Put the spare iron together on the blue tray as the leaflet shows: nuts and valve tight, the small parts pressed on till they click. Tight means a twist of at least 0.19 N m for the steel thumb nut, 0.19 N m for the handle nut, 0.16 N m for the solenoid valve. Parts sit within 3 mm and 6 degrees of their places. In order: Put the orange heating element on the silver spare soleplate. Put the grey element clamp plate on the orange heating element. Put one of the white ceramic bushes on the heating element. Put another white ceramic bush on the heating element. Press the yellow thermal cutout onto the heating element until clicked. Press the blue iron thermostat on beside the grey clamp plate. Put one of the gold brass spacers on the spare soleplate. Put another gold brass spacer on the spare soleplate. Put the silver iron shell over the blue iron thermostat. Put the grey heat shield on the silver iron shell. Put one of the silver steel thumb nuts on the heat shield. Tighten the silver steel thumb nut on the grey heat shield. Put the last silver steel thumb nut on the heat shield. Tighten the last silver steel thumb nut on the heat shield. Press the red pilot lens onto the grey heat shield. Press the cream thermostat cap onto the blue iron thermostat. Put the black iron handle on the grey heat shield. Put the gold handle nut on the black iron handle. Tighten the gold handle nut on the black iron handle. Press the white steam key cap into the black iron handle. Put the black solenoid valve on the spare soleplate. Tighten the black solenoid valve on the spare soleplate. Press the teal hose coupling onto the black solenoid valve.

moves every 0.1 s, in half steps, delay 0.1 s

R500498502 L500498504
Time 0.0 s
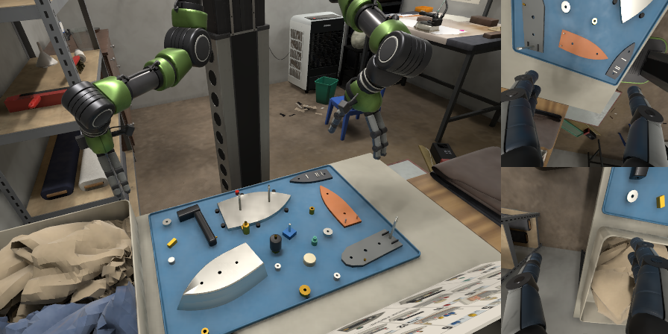C536 R403619403500600499557499418126t500425646i512574647m488574647e453556465 L560602410501600501443500582126t500575645i512426647m488426647e563522478

hold
hold
hold
R502498504
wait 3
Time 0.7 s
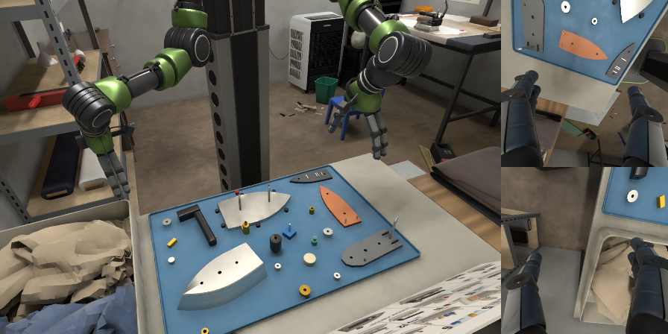C536 R403619403500600499557500418126t500425646i512574647m488574647e453556465 L560602410501600501443500582126t500575645i512426647m488426647e563522477

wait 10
R504498502500498500500t500501500i500499500m500499500 L502498504498498500500t500499500i500501500m500501500
R520496506500488500500t500509500i500491500m500491500 L506506505490494495500t500491500i500509500m500509500
R539496510500476500500t500512500i500488500m500488500 L511512507483488490500t500488500i500512500m500512500
R561494514498466500500t500511500i500489500m500489500 L514514517471484487500t500489500i500511500m500511500
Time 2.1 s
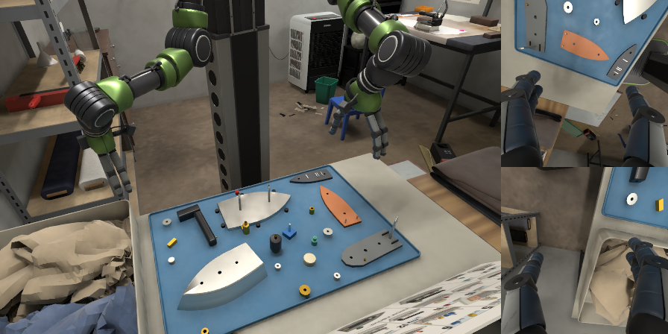C536 R406619403500600500562500422116t500433646i512565647m488565647e455557467 L561603410503600497440505580116t500567646i512434647m488434647e562527481

R573494517498458500500t500510499i500490499m500490499 L516508526461482488500t500489500i500511500m500511500
R583494518498454500500t500511500i500489500m500489500 L516506540455486488500t500489500i500511500m500511500
R595494517500444500500t500511500i500489500m500489500 L532506561453504484500t500489500i500511500m500511500
R607496516500434500500t500512500i500488500m500488500 L549508583454524478500t500489500i500511500m500511500
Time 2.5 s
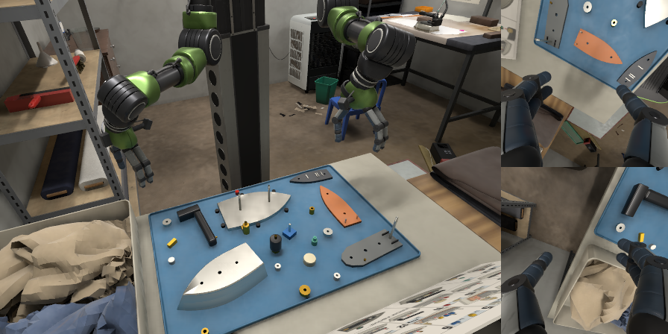C536 R422618406500600499584500446086t500448646i512551647m488551647e462559478 L565605417513594469438532572087t500553646i512449647m488449647e561546503

R617498517500428500500t500511500i500489500m500489500 L564512592464546475500t500489497i500511496m500511496
R623500521500426500500t500511500i500489500m500489500 L570516593477560472500t500489493i500511492m500511492
R624500526500426500500t500511500i500488500m500488500 L568518585489568471500t500488487i500512487m500512487
R624502526500426498500t500512500i500488500m500488500 L565520580499572472500t500495493i500505493m500505493
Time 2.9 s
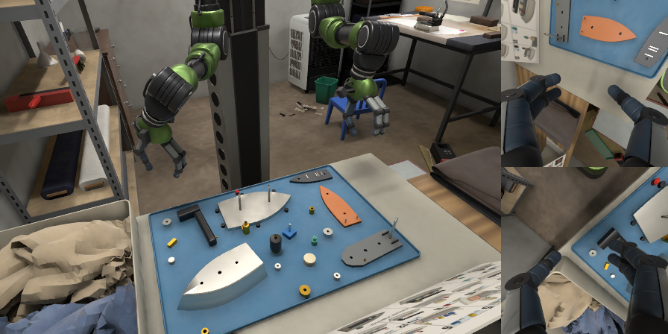C536 R441618409499600500598501483063t500459646i512539647m488539647e466560492 L576607430514587452467549580060t500540639i512462639m488462639e560556527

R622502523498426498500t500512500i500488500m500488500 L563518578506572474500t500496493i500504493m500504493
R623500519498426498500t500512500i500488500m500488500 L563516578514572475500t500498500i500501500m500501500
R623496521498426498500t500504499i500497499m500497499 L563518580522570478500t500493498i500505499m500505499
R624492524500426498500t500512497i500491498m500491498 L563518580528570479500t500498500i500501500m500501500
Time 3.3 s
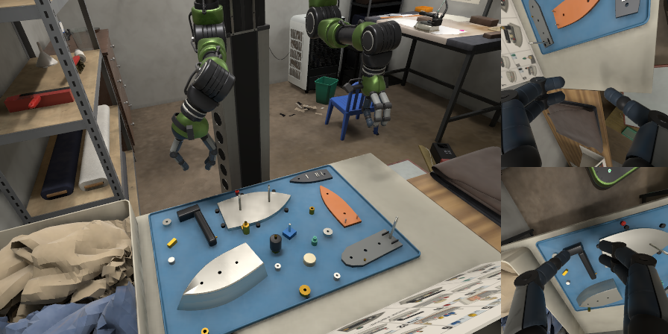C536 R463618413500600499596501528037t500472646i512527647m488527647e463559502 L587610443505588453512546588051t500535634i512466635m488466635e560558536

R624492526500426498500t500503499i500497499m500497499 L565522582534566483500t500495498i500504498m500504498
R622492523500424498500t500511497i500491498m500491498 L567524583538566483500t500493497i500505498m500505498
R623494521500424496500t500498501i500500501m500500501 L571526583541564486500t500503499i500498500m500498500
R625496522500426496500t500504500i500497500m500497500 L573528583541564486500t500505499i500497500m500497500
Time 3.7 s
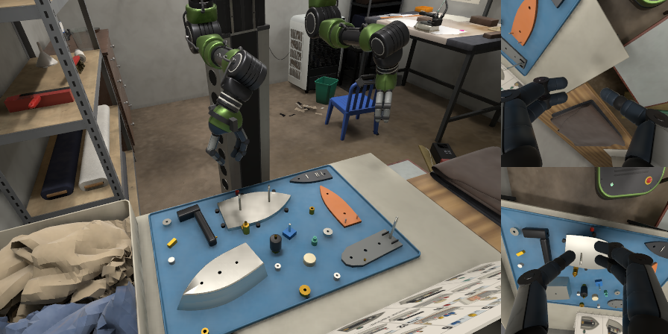C536 R484617417500600500574501567023t500480643i512521645m488521645e457558505 L599615458499596472551525583042t500529632i512470633m488470633e561559539

R625494522500426496500t500496502i500502501m500502501 L571526581539562488500
R624492524500426498500 L565524576535558489500
R618492523500428498500i500502501m500502501 L551518561527546490500
R610494522500434498500 L536512546519532492500
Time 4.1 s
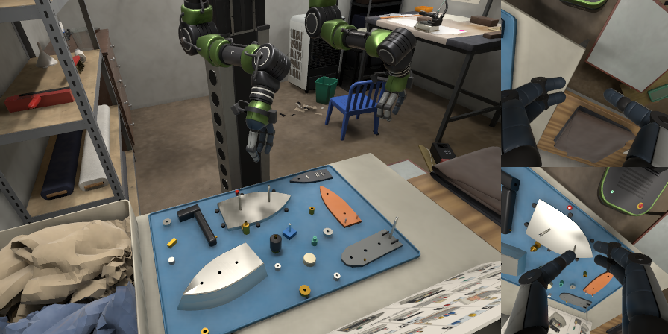C536 R508616422500600500533500595029t500477645i512523646m488523646e455558501 L612619472499600495579504561051t500535632i512467633m488467633e561559541

R587496516500448498500 L520508526511518495500
R563498510500464496500
R534500503502480498500
R514500501
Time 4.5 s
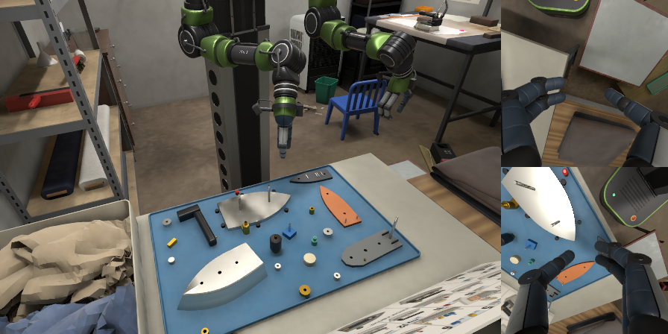C536 R518615423500600500512500599029t500477645i512523647m488523647e456559498 L614620474500600499583500556051t500535632i512467633m488467633e561559542

R502498500500498498500
L498498502
hold
R500500502
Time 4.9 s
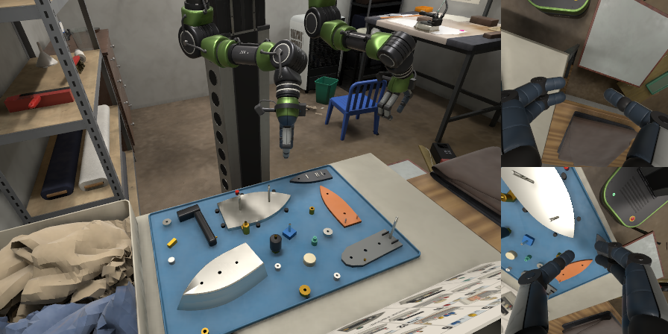C536 R518615423501600500511500599029t500477645i512523647m488523647e456559498 L614620474500600499582500557051t500535632i512467633m488467633e561559542

R500500502 B503493495
B508482488
B513469479
B517458472
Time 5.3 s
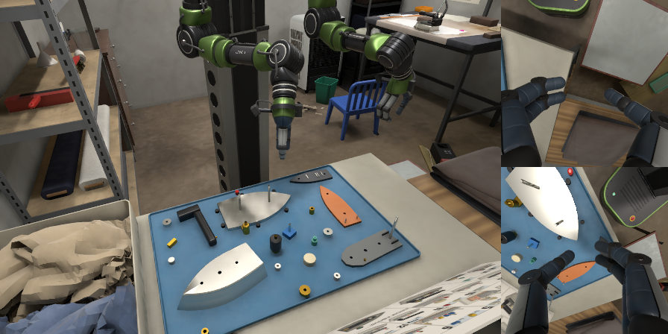C536 R509615415501600499516500599029t500477645i512523647m488523647e451559493 L607620462500600498585501553051t500535632i512467633m488467633e557559534

B520449465
B522443461
B523440459
B523441460
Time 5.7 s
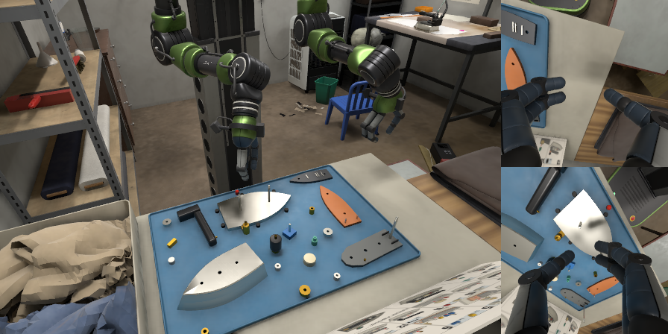C536 R483616395501600500525500597029t500477645i512523647m488523647e432559478 L585620432500600499590500544051t500535632i512467633m488467633e543559507

B522445462
B519452467
B515461473
B511473481
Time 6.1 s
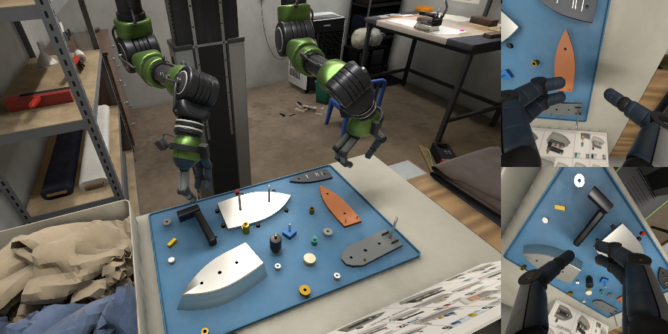C536 R454616378501600500535499593029t500477645i512523647m488523647e414559467 L559620404501600499594500535051t500535632i512467633m488467633e527559485

B506486490
hold
hold
hold
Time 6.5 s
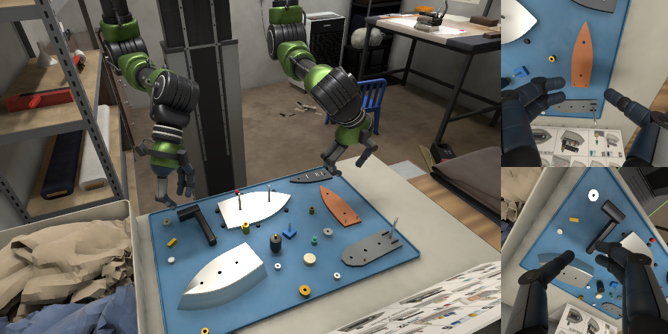C536 R453615377501600500536500593029t500477645i512523647m488523647e411559465 L558620402500600499594501534051t500535632i512467633m488467633e524559481

hold
hold
hold
hold
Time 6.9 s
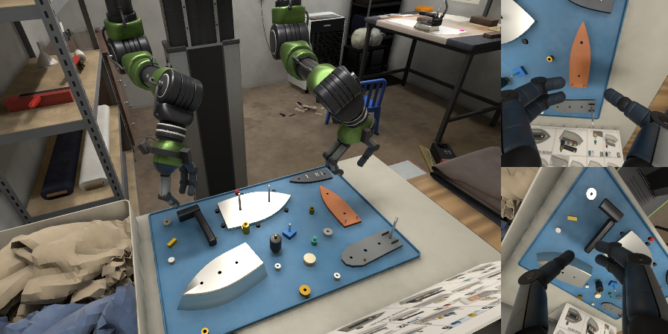C536 R452616376501600500536500593029t500477645i512523647m488523647e411559465 L557620401500600499594500534051t500535632i512467633m488467633e524559481

hold
hold
hold
hold
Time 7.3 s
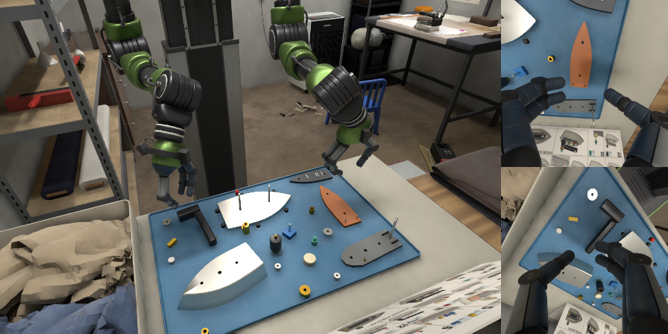C536 R452615377501600500536500593029t500477645i512523647m488523647e411559465 L558620402500600499594500534051t500535632i512467633m488467633e524559481

L498502500
L496524500
L496550500
L494586497
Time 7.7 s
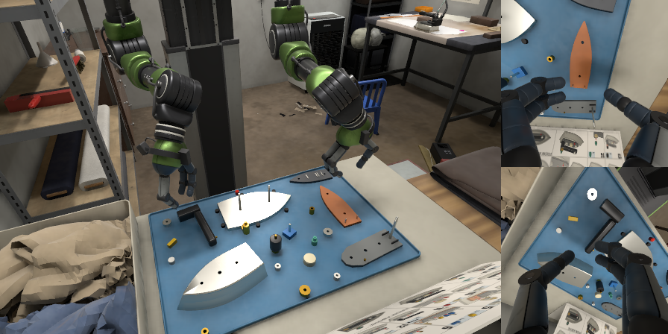C536 R452616377501600500536500593029t500477645i512523647m488523647e411559465 L557624401500600499594500534051t500535632i512467633m488467633e524559481

L492608495500502500500
L490612495
L488594495
L490564499
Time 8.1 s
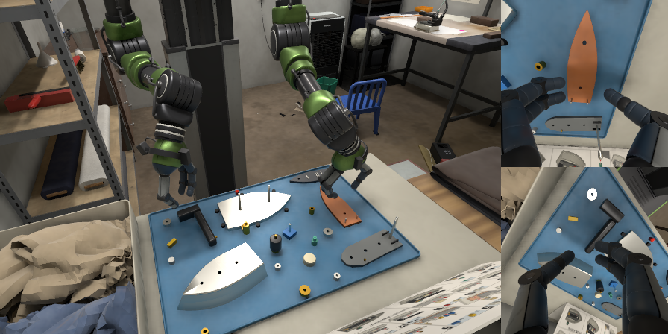C536 R452616377501600500536500593029t500477645i512523647m488523647e411559465 L556642400500600500594500533051t500535632i512467633m488467633e525558475

L494536499
L498516502
hold
hold
